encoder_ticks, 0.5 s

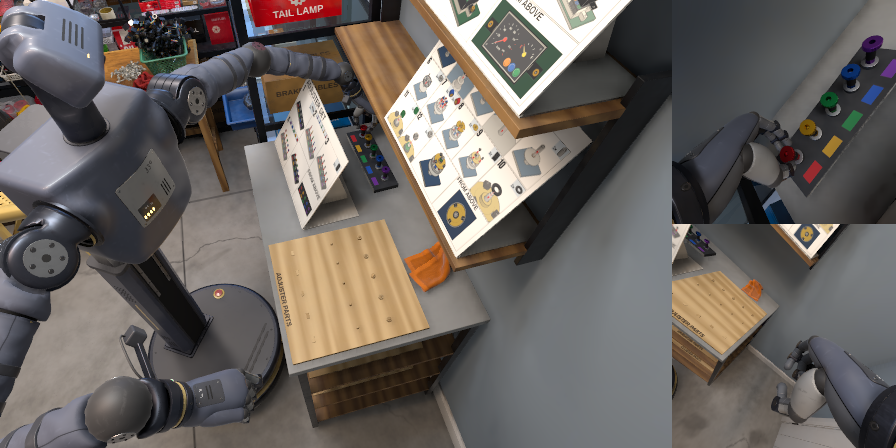R joints 37 77 -19 122 92 -74 -2, 442 -300 352, 0 0 -100, 76 65 0, 11, tips 17 28 107, 17 66 108, 6 43 74, -10 40 66, -21 39 60. L joints 7 76 -28 47 111 -40 -34, 385 741 66, -13 -4 -99, -95 -27 14, 22, tips 15 -29 124, 24 -66 125, 6 -66 125, -9 -41 56, -22 -41 51. Torso joints 790. Base. Camera 661 -401 1082, -19 55 -81, 95 31 -1
2464,2926,1828,3439,3096,1211,2028,11,17,28,107,17,66,108,6,43,74,-10,40,66,-21,39,60,2131,2908,1732,2585,3306,1594,1659,22,15,-29,124,24,-66,125,6,-66,125,-9,-41,56,-22,-41,51,790,0,0,2048

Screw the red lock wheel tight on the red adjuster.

2465,2926,1828,3440,3096,1211,2029,12,17,28,107,17,66,108,6,43,73,-10,40,66,-21,39,59,2153,2985,1597,2751,2924,1649,2502,29,15,-25,124,24,-68,125,6,-69,125,-10,-41,61,-21,-40,56,790,0,0,2048
